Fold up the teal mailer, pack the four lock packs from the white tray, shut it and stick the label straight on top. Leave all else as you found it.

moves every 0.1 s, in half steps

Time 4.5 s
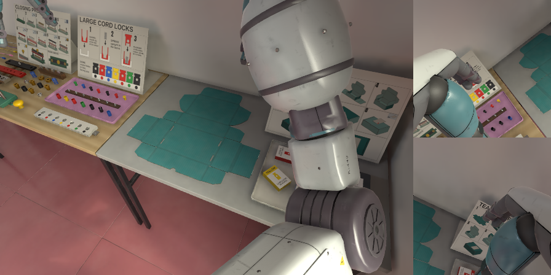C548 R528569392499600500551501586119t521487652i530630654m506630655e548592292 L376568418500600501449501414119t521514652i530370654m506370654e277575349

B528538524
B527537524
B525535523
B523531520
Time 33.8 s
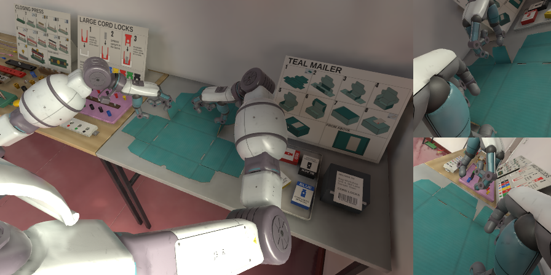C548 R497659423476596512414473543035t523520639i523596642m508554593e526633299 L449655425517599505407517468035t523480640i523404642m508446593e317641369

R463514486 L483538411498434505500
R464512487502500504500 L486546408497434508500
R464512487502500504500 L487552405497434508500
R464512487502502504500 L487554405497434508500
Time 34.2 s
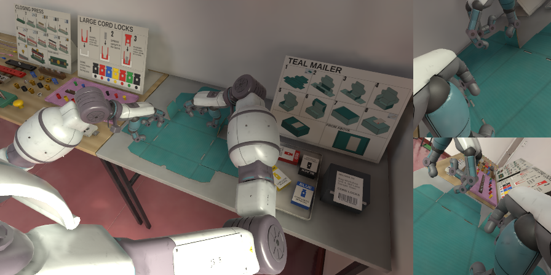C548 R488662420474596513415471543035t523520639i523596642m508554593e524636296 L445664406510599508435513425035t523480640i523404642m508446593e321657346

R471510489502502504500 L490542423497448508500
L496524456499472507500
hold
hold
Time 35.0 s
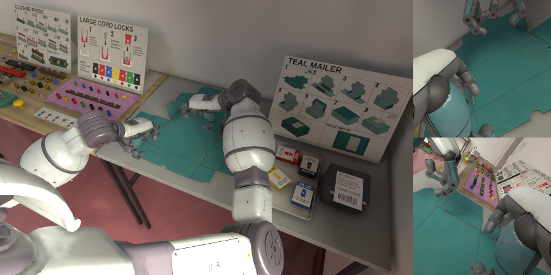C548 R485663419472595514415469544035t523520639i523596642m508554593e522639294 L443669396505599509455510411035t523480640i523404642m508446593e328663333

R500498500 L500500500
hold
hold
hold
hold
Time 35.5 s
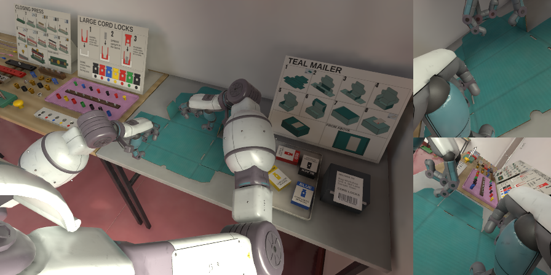C548 R485663418472595514415469544035t523520639i523596642m508554593e522638294 L443669396505599509455510411035t523480640i523404642m508446593e328663333

Rt518509503i500512503m500501507
Rt549531499i502540502m498514538
Rt563556483i505564488m497567560
Rt547573464i512560477m498619532
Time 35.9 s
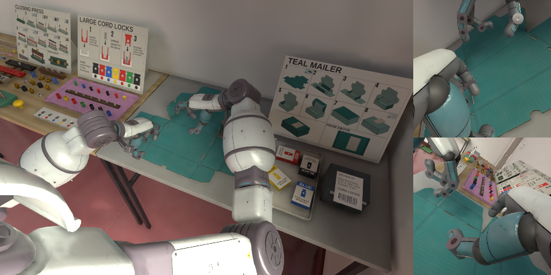C548 R485663419472595514416469544037t573548639i525639643m506573638e522638293 L443669396505599509455510411035t523480640i523404642m508446593e328663333

Rt507574455i510533482m500615489
Rt484553466i508512490
Rt481528482i504506494m501513490
Rt489508498i503500501m501488509
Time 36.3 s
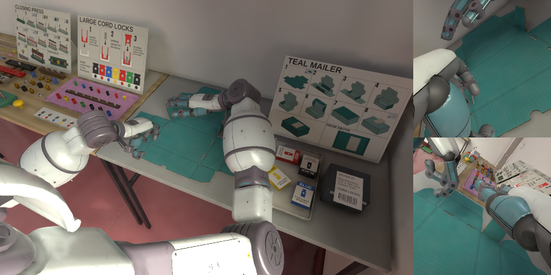C548 R485663418472595514416469544033t578626591i537675622m506683632e522638294 L443669396505599509455510411035t523480640i523404642m508446593e328663333

Rt493492512i503486514m501436527
Rt487482520i503475520m501384497
Rt477475520i503473519m501389445
Rt475480512i502482511m500437430
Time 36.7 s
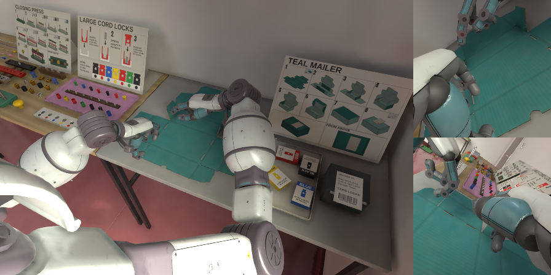C548 R485663418473595514415469544000t557605615i541648644m507554610e522638294 L443669396505599509455510411035t523480640i523404642m508446593e328663333

Rt482490504i500489506
Ri499491504m500499487
Rt499497501m500501493
R499506503m500501494 L499504498
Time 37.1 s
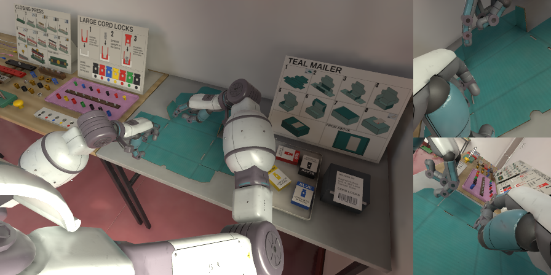C548 R485663419472595514415469544000t545598617i540637649m507550583e522638293 L443669396505599509455510411035t523480640i523404642m508446593e328663333

R497542514t500497501 L497524493
R495580528500498500500 L493544490500498500500
R494600531 L494552492
R495588528 L498542501
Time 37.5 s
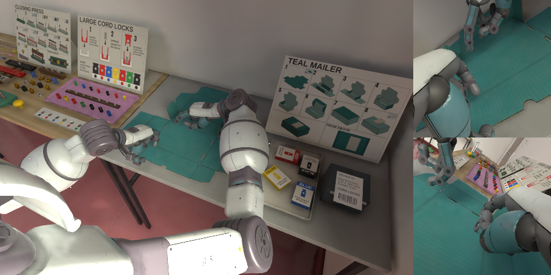C548 R484678424472595514415469543000t545596617i540636649m507550580e517641297 L442677394504600509455510411035t523480640i523404642m508446593e326664329

R500572515 L501534502e487498495
R500560504 L500526500
R502546499 L500518500
R497538499 L499514498
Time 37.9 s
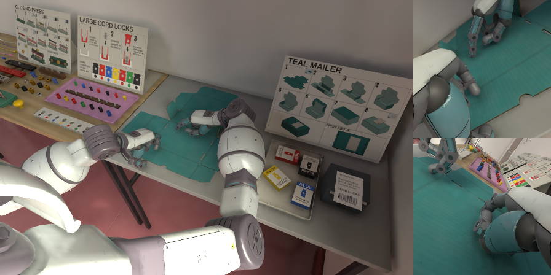C548 R484688425471594515416467543000t544596617i540640648m507550580e514642299 L442681394504599509455510411035t523480639i523404642m508446593e324663328

R497532499i500496502 L500514500
R496528500i500495502
hold
Ri500493503 Lt501503502
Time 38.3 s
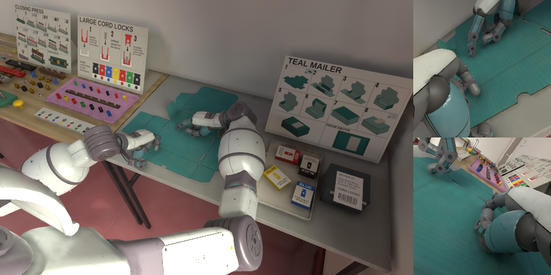C548 R484689425468594515417465542000t544598614i540643646m507550580e513643299 L442682394504600509455510411033t522478638i523404642m508446593e324663328

Rt500497504i500490505
Rt500496504i500489505 L504508509t502504503
Rt500496505 L507504516
Rt500496505i500488505 L510502522t502504503
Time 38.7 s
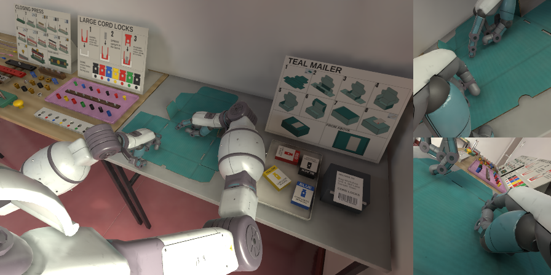C548 R484688425468593515417464543000t544597615i540641647m507550580e513643300 L443681395504600508455509411037t522482640i523404642m508446593e325664328

Rt500496505i500487505 L511506526
Rt500496505i500487505 L511508526
Rt500496504i500487505 L510508524
Rt500496504i500486505 L509510520t501499501
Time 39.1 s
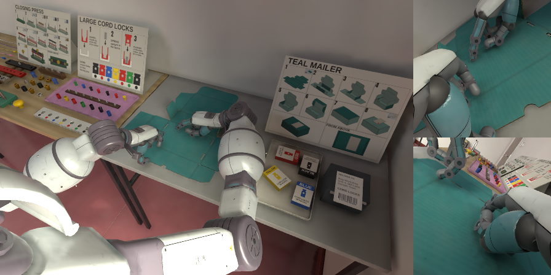C548 R484688425468593516417464542000t544596617i540640648m507550580e513643300 L445681398504600508455509411038t523483641i523404642m508446593e327664331

Ri500485505 Lt501499500
Lt501497499
Ri500484505 L502512510t501496499
Lt501495499
Ri500484505 Lt500495499
Ri500484505 L505506511t500494498
Rt501497502i500483505 L506504513
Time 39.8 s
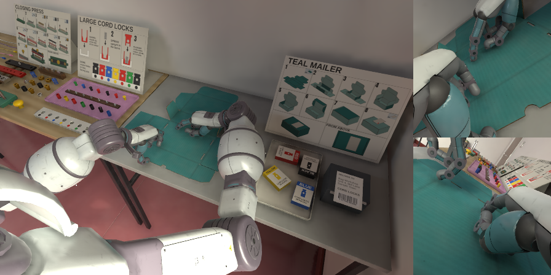C548 R483688425468593516417464543000t544595618i540638649m507550580e512643300 L445681398504600508455509411038t524483641i523404642m508446593e328664331

R500528500 L506500513t500494498
Rt501498502i500483505 L506496513t500493497
Ri500483505 L506494513
Ri500483505 L506490513t499492496
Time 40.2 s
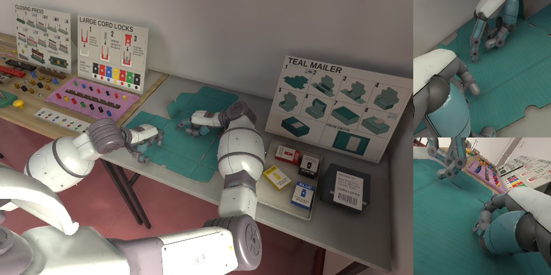C548 R484688426468593516417464543000t545594618i540637649m507550580e513643300 L445680399504600508455509411038t524482641i523404642m508446593e328664332

Ri500483505 L505488511t499492496
Rt500499501i500482505 L506488513
Rt500500501 L506488513t499492496
L508486514t499492496
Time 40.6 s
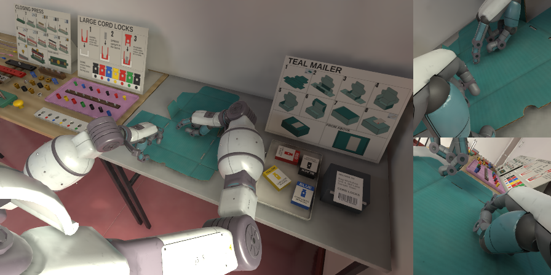C548 R484688426468593516417464543000t545595618i539637649m507550580e512643300 L445678399504600509455510411037t523481641i523404642m508446593e328664332

L508486514t499492495
Rt499500500i502482506 L509484516
L508484518
L509482520t500492496
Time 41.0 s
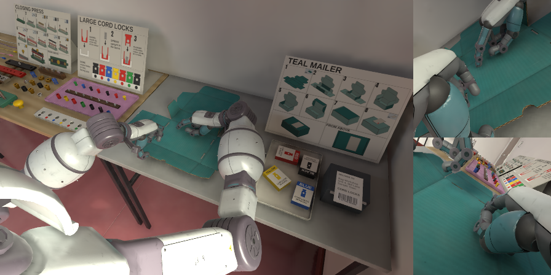C548 R484688426468593517418464544000t544595618i539637649m507550580e512643299 L445675400504600509455510411036t522481640i523404642m508446593e330663334

Rt500500499i503481505 L509484520e509496520
L511486521
L511488521
Ri504481505 L512488523
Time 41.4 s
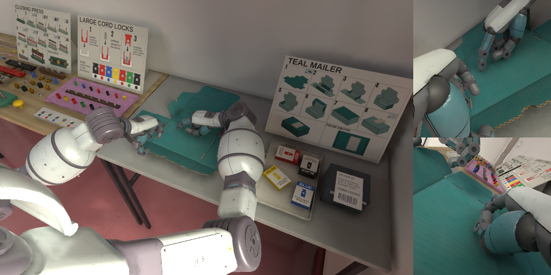C548 R484688426468593517418463544000t544595617i538637649m507550580e512643299 L446672401504600508455509411035t522480639i523404642m508446593e332663337

L511490526t501492497
L510494524
L510498524t501493498
R498528495494494487500i504481505 L510500524
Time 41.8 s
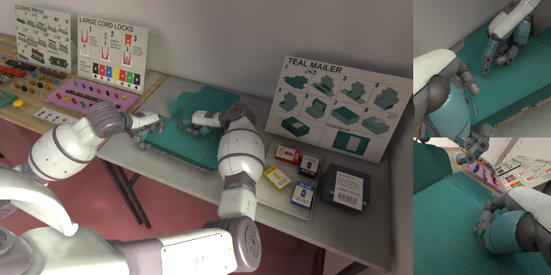C548 R484688426467593517418463544000t544595617i539637649m507550580e512643299 L447668404504600508455509411034t522479638i523404642m508446593e334662339

Ri505481505 L509504520t501494499
hold
Lt501495500
Ri505480505
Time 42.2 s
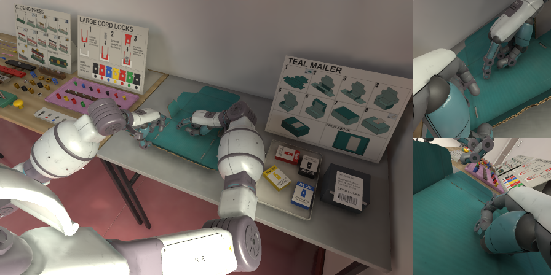C548 R484688426468593516418464544000t544595617i539637649m507550580e512643299 L448667405504600508455509411034t522479638i523404642m508446593e335662341

Lt502495501
L498514501507500497500t502495501
L486518482514502492500t502495501
Ri505480506 L477530467521504489500
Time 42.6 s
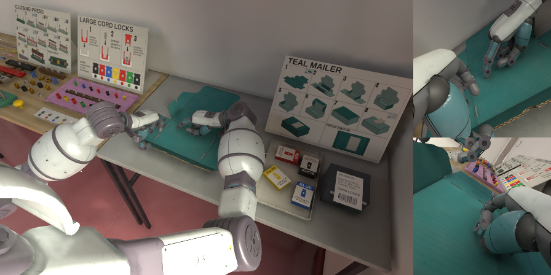C548 R484688426467593516418463544000t544595617i540637649m507550580e512643299 L447668403506599511455513412035t523480639i523404642m508446593e332663338

L475544463523502488500t501494500
L483554470521502489500
Ri503479506 L493556484521500489500t499502501e446498441
R497528493 L502544505518500490500t499505501
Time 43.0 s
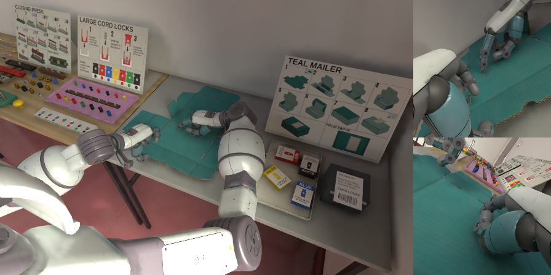C548 R484688426467593516418463544000t544595617i541637650m507550580e512643299 L444677398513596526455529415030t524475639i523404642m508446593e319663325

L511526526510500493500t499506501
L518506536501500497500t499505500
L518500536496500502500t499503501
Ri502479505 L515494529493500505500
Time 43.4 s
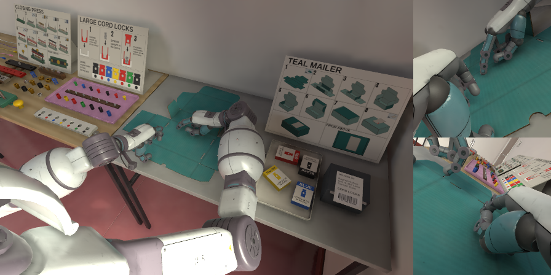C548 R484688426467593516418463544000t544595617i541637650m507550580e512643299 L446679403515595528456532416036t523481639i523404642m508446593e321663326

L510490524493500505500t500501501
L509484520
L510476522501500497500
L512472523507500495500t500499500
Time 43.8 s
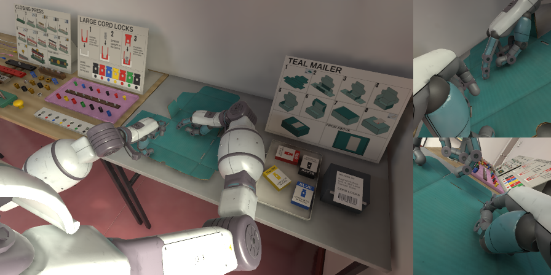C548 R484688426467593516418463544000t544595617i541636649m507550580e512643299 L448675407514596526455529415037t523482640i523404642m508446593e325663331

L516472526511500495500
Ri501479505 L517476530515498494500t500498500
L516480532516494491500e511504500
L514484531518490490500
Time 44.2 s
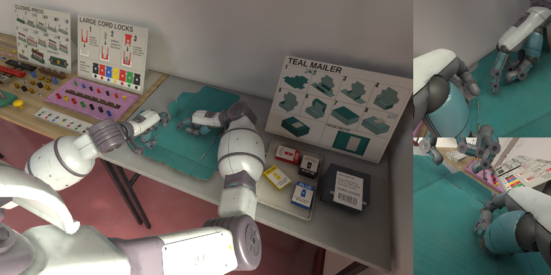C548 R484688426467593516418463544000t544595617i541636649m507550580e512643300 L451670413517592534459539418035t523480640i523404642m508446593e327663333

Ri501479506 L512488532518488492500
L513494529518486492500
L513500529518484492500
L512504527519484494500
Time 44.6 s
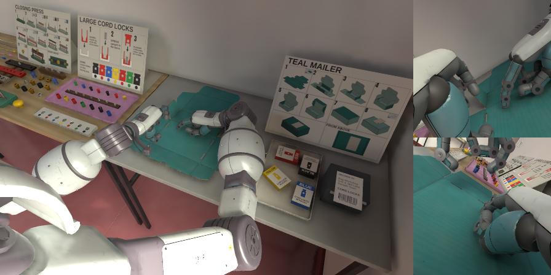C548 R484688426467593516418463544000t544595617i540637649m507550580e512643299 L454667419519586547469551420035t523480640i523404642m508446593e333665328

L512508527517484495500
L511512526514488496500
Ri501478506 L510518522510492498500
L507516516506496499500
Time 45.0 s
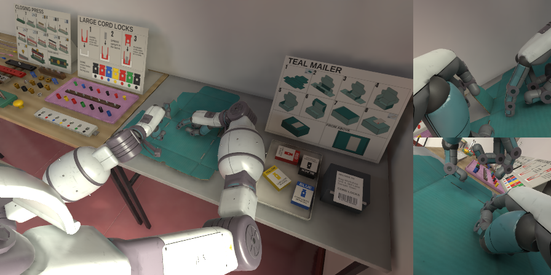C548 R484688426467593516418463544000t544595617i540637649m507550580e512643299 L456669425517581557477559423035t523480640i523404642m508446593e339667324

Le503500501
hold
hold
hold
Ri501478506
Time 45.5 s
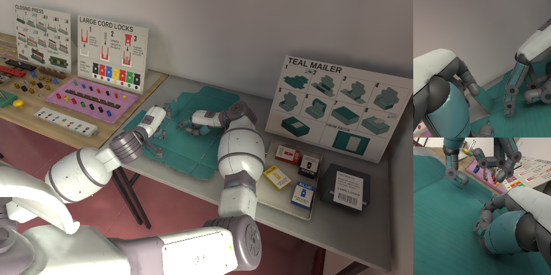C548 R484688426467593516418463543000t544595617i540637649m507550580e512643300 L456670426517580558478560423035t523480640i523404642m508446593e339667324

hold
L500504504
L501504506500498500500
L501504506
hold
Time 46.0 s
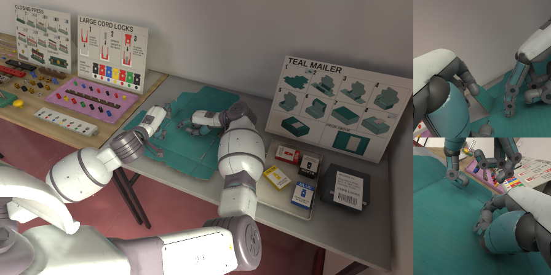C548 R484688426467593516418463543000t544595617i540636649m507550580e512643300 L456670426516580558478560423035t523480640i523404642m508446593e340667324

hold
Ri501477506 L483502466489508505500e464496498
L464504428479516507500e434492494
L453504407474520509500e420488491
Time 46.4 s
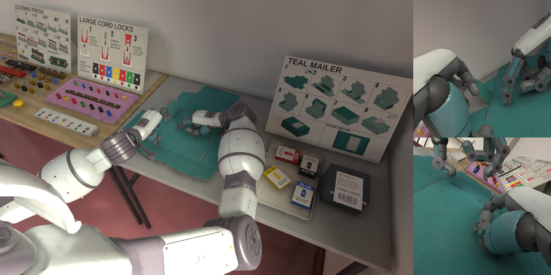C548 R484688426467593516418463543000t544595617i540636649m507550580e512643300 L452671417517585550471553420035t523480640i523404642m508446593e333667323

L455506406474520509500e427486493
L459508411474520511500e432482495
L463518420476518510500e439482494
L474538446482512508500e455488491
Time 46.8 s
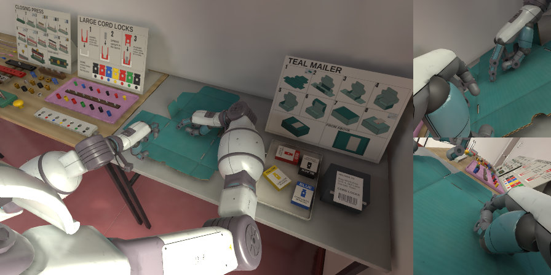C548 R484688426467593516418463543000t544595617i540636650m507550580e512643300 L444672401517592535459539418035t523480640i523404642m508446593e319664321

L489554474489506505500e476494491
L505546507
L516524526
L514504527495500502500t501501500
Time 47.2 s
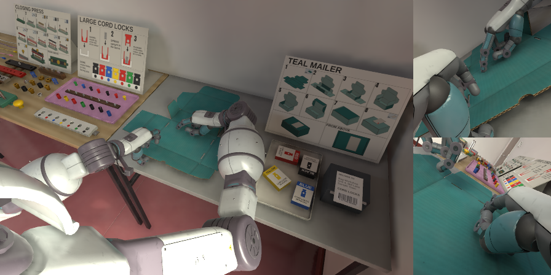C548 R484688426467593516418463543000t544595617i540636650m507550580e512643300 L444679399516594531456535417034t522479640i523404642m508446593e317663321

L509494520493500503500
L507486516495500502500
L509482516
Ri501478506 L511486521
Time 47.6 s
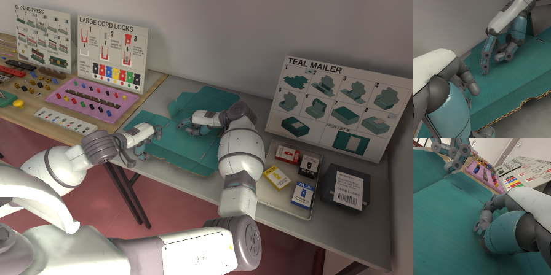C548 R484688426467593516418463543000t544595617i540636650m507550580e512643300 L446677402514595527456531416036t523481640i523404642m508446593e321663326

L513488525
L511494519
hold
L502500504t499499499
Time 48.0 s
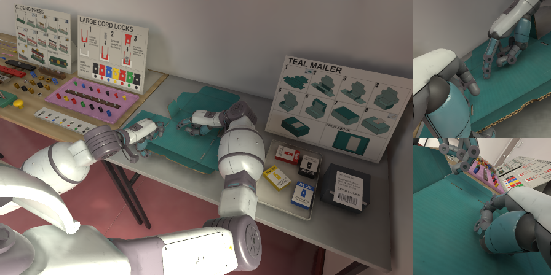C548 R484688426467593516418463543000t544595617i540636650m507550580e512643300 L447676405514595527456531416036t524481640i523404642m508446593e323663328

hold
Lt499498499
L504496509
L511488521
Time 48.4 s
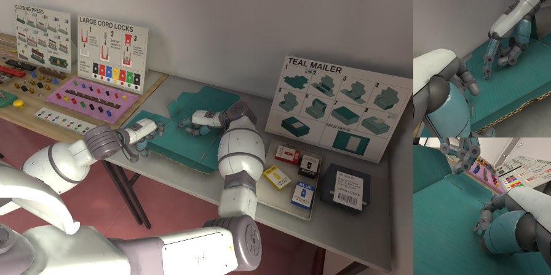C548 R484688426467593516418463543000t544595617i540636650m507550580e512643300 L447675406514595528456531416036t523481640i523404642m508446593e323663328

L516482532502500499500t499498499
L518480536507500495500e511496526
L518480536512498493500t499497499
L517482538516494493500
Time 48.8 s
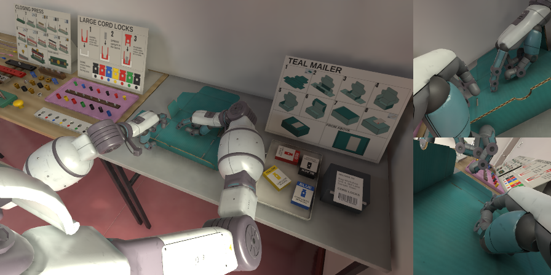C548 R484688426467593516418463543000t544595617i540636650m507550580e512643300 L451670412517593533458537417036t523481640i523404642m508446593e326663332

L516486537516490493500
L515490535518488492500
L513492534518486492500
L512498532518484492500t499497499
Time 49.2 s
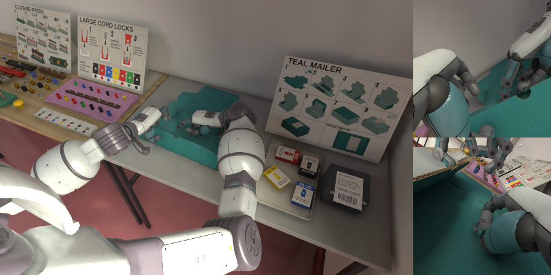C548 R484688426467593516418463543000t544595617i540636650m507550580e512643300 L453667419519587545467549419035t523480640i523404642m508446593e331665329

Ri502478505 L512504532518484492500
L513512529517484495500
L512516527515488495500
L511520526510490498500
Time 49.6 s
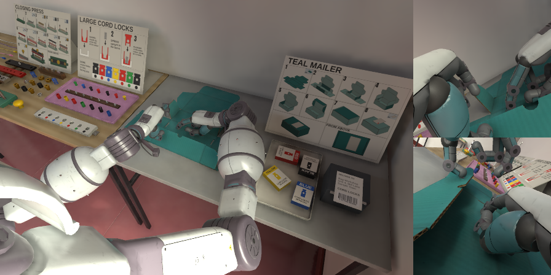C548 R483688426467593516418463543000t544595617i540636650m507550580e512643300 L455668423517581556476558422034t521478639i523404642m508446593e338667323

L510520522506494499500t501500501
Lt502500501
L505518517t503500502
L505518517504498498500t504500502
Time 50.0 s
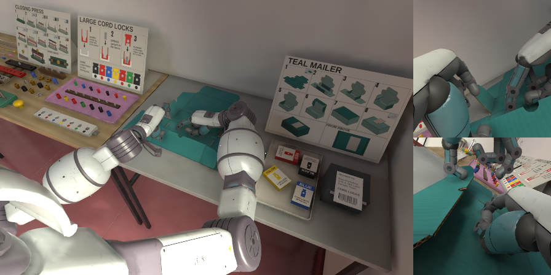C548 R483688426468593516418464544000t544595617i539635650m507550580e512643299 L455668424516581556477559422034t521479638i523404642m508446593e340668323

hold
Ri503479506 Lt504500503
Lt505500503
L503508512e498498505
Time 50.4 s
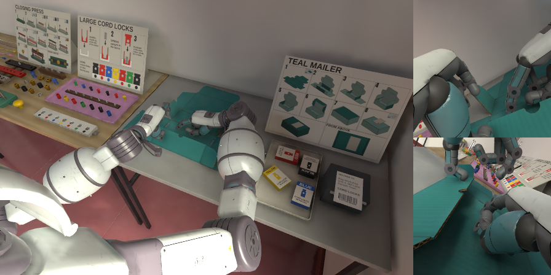C548 R484688426467593516418464544000t544595617i539636650m507550580e512643299 L455668425517581557478559422035t521480639i523404642m508446593e340668323

Ri503479505 L496474500503500501500
R498528496 L486438489502506504500t505499502
R499518494 L473432483498526510500t504498501e433476551
R500506491 L462452482495546518500e382450593
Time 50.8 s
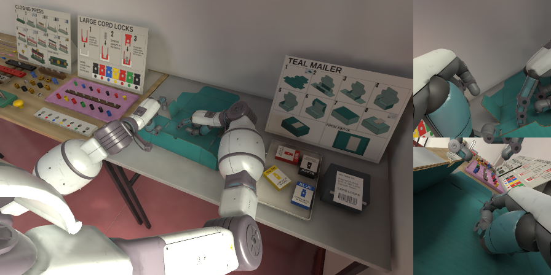C548 R484687426467593516418464544000t544595617i542635650m507550580e512643300 L452657422519582554466557425035t527480641i523404642m508446593e334666328

R500496491 L456474489492558521500t499500499e356424620
R501490493 L459488492488560523500t497500499e360402629
R504482489497498488500i500485504 L463494495486562523500t497501499
R504476485499498487500i500488503 L464494492486562523500t498500499
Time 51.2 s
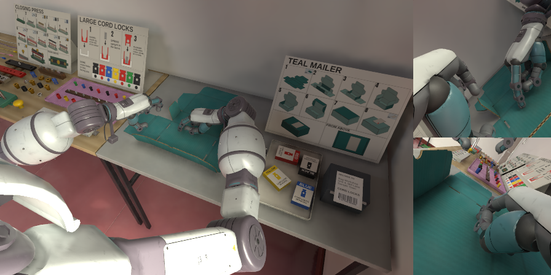C548 R484684424472595514415469543000t544595617i543619654m507550580e515642298 L445655419524589540430544444035t524480640i523404642m508446593e307648352

R501470473497500484500i500495501 L462494493486562523500
R495468463498502481500i498508498 L461494491486562523500
R492468456497502479500i498518496 L460496493486562523500
R493472453497502479500i498517495 L460498493484562522500
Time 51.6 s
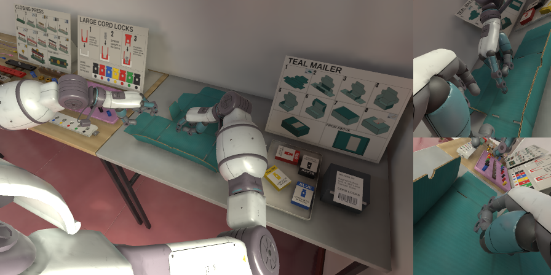C548 R484677417485598514413481545000t544595617i541629652m507550580e520641292 L437653417521595524407527477035t524480640i523404642m508446593e291621374

R494470452497502479500i499510497 L463496495484562522500
R493472453497502479500i499504498 L464496494484562524500
R493472453497502479500 L464496494484562524500
R493472453497502479500 L466494493484562524500
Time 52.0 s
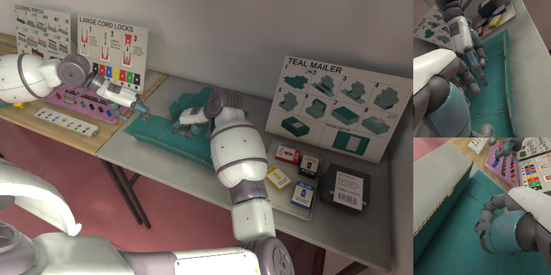C548 R483672408499599513412493546000t544595617i540635650m507550580e526639284 L431653415513598511401512511035t524480640i523404642m508446593e289602387

R493472453497502479500 L467494490484562524500
R492474458496502482500 L471496489486558523500
R494484472498502490500 L482498493490538517500
R499496487498500496500
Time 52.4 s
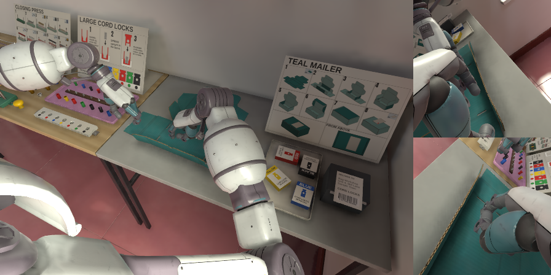C548 R483666400512599512412505548000t544595617i540636649m507550580e530637280 L425651413501600501411501546035t524480640i523404642m508446593e296599394

R499502498 L497502499
hold
hold
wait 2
R500504500 L499502498
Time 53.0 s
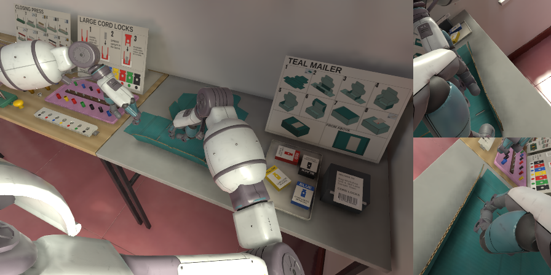C548 R483666400512599511412505547000t544595617i540636649m507550580e530637280 L424651413500600500412500547035t524480640i523404642m508446593e297599394

hold
R498504501 L499502498
hold
hold
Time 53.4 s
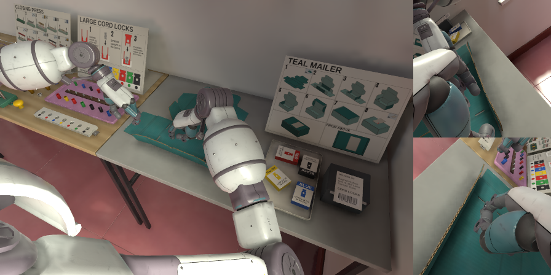C548 R482667400512599511412505547000t544595617i540636649m507550580e529637280 L424651413500600500412500547035t524480640i523404642m508446593e297599394

hold
Rt500498503i499500501
Rt498482519i494499502m501501502
Rt492447537i489496503m501502506
Rt484415533i485494502m501503510
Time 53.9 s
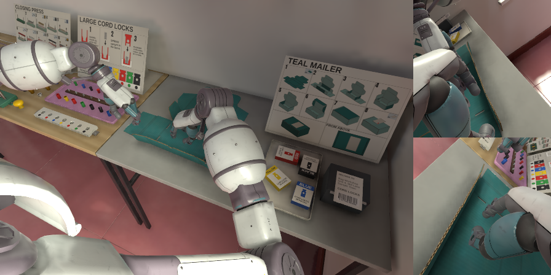C548 R482667400512599511412505547011t540561648i531634652m508551584e529637280 L424651413500600500412500547035t524480640i523404642m508446593e297599394

Rt484420516
Rt485442498i493497501m500502506
Rm500502504
hold
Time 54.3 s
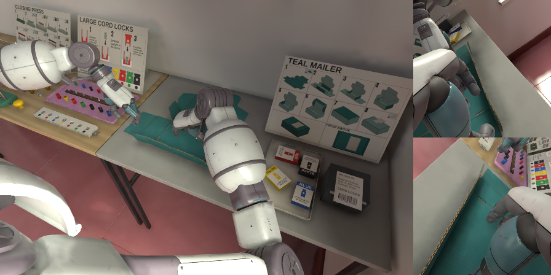C548 R482667400512599511412505547083t522489653i522630653m508554592e529637280 L424651413500600500412500547035t524480640i523404642m508446593e297599394

hold
hold
Lt502499501i500498500
Lt528486503i500482504m499499514
Lt556462494i503452499m497474549
